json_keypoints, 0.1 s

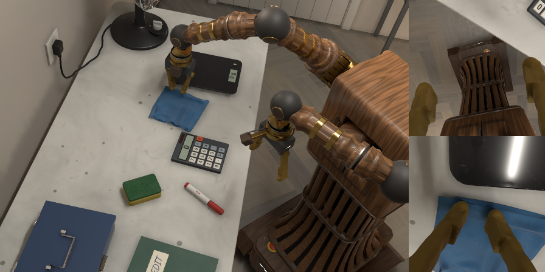R 401 -516 774, 0 0 -100, -57 82 0, 22. L 425 -62 920, 0 0 -100, 0 -100 0, 100. Camera 1096 444 1965, -42 -48 -77, -82 56 10
{"right": {"points": [401.6, -515.6, 894.3, 412.9, -532.9, 774.3, 389.3, -498.6, 774.4]}, "left": {"points": [425.4, -62.1, 1039.6, 425.4, -121.8, 919.5, 425.4, -1.8, 919.8]}}

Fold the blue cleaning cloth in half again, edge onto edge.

{"right": {"points": [401.6, -514.6, 882.7, 412.9, -531.8, 762.7, 389.3, -497.6, 762.8]}, "left": {"points": [425.7, -62.1, 1039.4, 425.7, -121.8, 919.3, 425.7, -1.8, 919.5]}}
